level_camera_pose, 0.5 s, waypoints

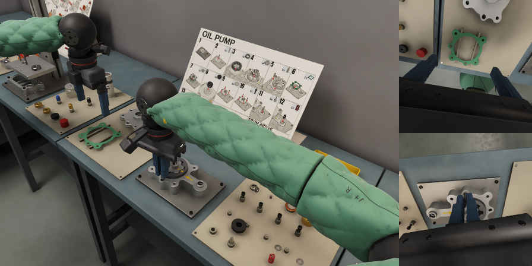R -78 539 543, 0 100 0, -86 0 51, 7. L -295 480 753, -1 100 0, 77 0 -64, 108. Base. Camera 1388, 2 61 79, 100 -3 0
R481635386500600500414500551007 L426620438499600500577500436108 B500500500

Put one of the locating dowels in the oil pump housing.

R481636386501600500414501551000
